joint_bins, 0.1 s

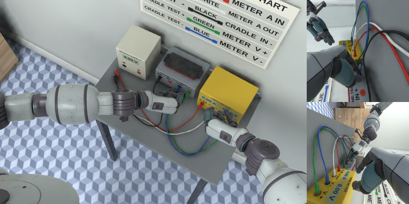R joints 103 66 -114 110 5 13 -2, 689 -191 155, 81 31 -50, -33 94 5, 16, tips 21 33 153, 23 83 155, 8 55 93. L joints 55 37 -65 105 11 -26 -27, 731 -7 50, 86 -3 -51, -1 100 -7, 0, tips 20 -46 153, 24 -70 155, 9 -56 79. Torso joints 509. Base. Camera 156 -221 1290, 36 20 -91, 49 -87 0

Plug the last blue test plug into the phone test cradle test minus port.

128 128 128 128 128 128 128 35 128 128 128 128 128 128 128 128 128 128 128 128 127 128 129 128 0 128 128 128 128 128 128 128 128 128 128 128 128 128
